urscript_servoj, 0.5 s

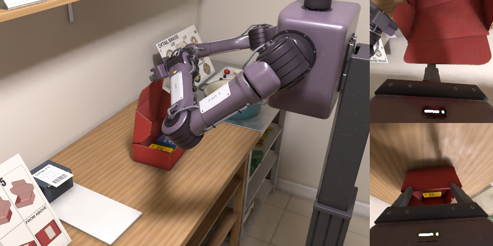R joints 59 31 -71 50 -70 12 6, 560 -164 88, -4 54 -84, -100 -8 -1, 100. L joints 46 21 -60 101 -22 -65 73, 606 -50 304, 79 -24 -56, 29 96 0, 0. Torso joints 909. Base. Camera -135 1123 885, 40 -78 -49, -88 -47 2
servoj([1.0269, 0.5481, -1.2394, 0.8707, -1.2152, 0.2091, 0.1007]) # right
rq_move(24) # right
servoj([0.8077, 0.3592, -1.0426, 1.7582, -0.3848, -1.1303, 1.2821]) # left
rq_move(255) # left
set_torso([0.909])
set_base([0.000, 0.000, 0.0000])

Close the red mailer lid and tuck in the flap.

servoj([1.0167, 0.5409, -1.2463, 0.8625, -1.1957, 0.1989, 0.0944]) # right
rq_move(23) # right
servoj([0.8131, 0.4214, -1.3776, 1.9366, -0.1545, -1.2738, 1.3583]) # left
set_base([0.000, 0.000, 0.0003])
